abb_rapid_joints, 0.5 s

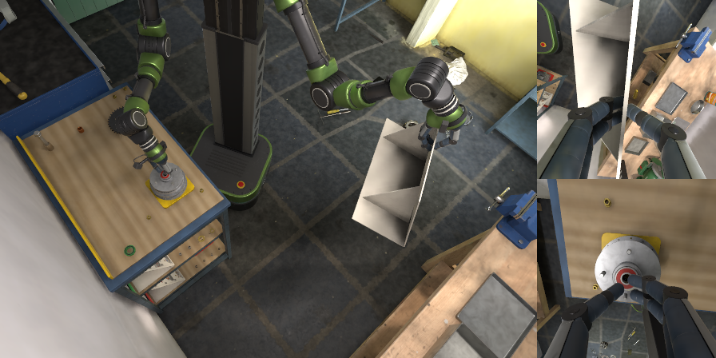R joints -15 8 89 36 -73 122, 528 -29 1004, 1 5 -100, -34 -94 -5, 6, tips 0 -12 145, 12 10 147, -12 12 146. L joints 60 41 104 -20 -94 -165, 342 781 1379, 2 23 -97, 7 97 23, 0, tips 0 6 145, 12 -8 146, -12 -8 146. Torso joints 844. Base. Camera 1005 461 2176, -44 -9 -89, -33 94 7
T_ROB_R: MoveAbsJ [-15.0,7.8,89.2,36.0,-72.5,121.8], vmax, fine, tool0;
T_ROB_R: g_MoveTo 5.6;
T_ROB_R: Set_thumb [0.0,-11.7,145.5];
T_ROB_R: Set_index [11.5,10.5,146.7];
T_ROB_R: Set_middle [-11.5,11.5,146.4];
T_ROB_L: MoveAbsJ [60.4,40.8,103.5,-20.0,-93.7,-165.4], vmax, fine, tool0;
T_ROB_L: g_MoveTo 0.0;
T_ROB_L: Set_thumb [0.0,6.2,144.8];
T_ROB_L: Set_index [11.5,-7.5,146.1];
T_ROB_L: Set_middle [-11.5,-7.7,146.2];
Set_torso [843.7];
Set_base [0.0,0.0,0.0];

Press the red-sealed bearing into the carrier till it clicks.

T_ROB_R: MoveAbsJ [-15.0,7.9,87.0,36.4,-70.8,120.4], vmax, fine, tool0;
T_ROB_R: g_MoveTo 3.7;
T_ROB_R: Set_thumb [0.0,-11.3,145.1];
T_ROB_R: Set_index [11.5,10.1,146.6];
T_ROB_R: Set_middle [-11.5,10.0,146.3];
T_ROB_L: MoveAbsJ [60.4,40.8,103.6,-20.1,-93.8,-165.4], vmax, fine, tool0;
T_ROB_L: Set_thumb [0.0,-15.7,131.8];
T_ROB_L: Set_index [11.5,12.2,135.5];
T_ROB_L: Set_middle [-11.5,14.3,134.3];
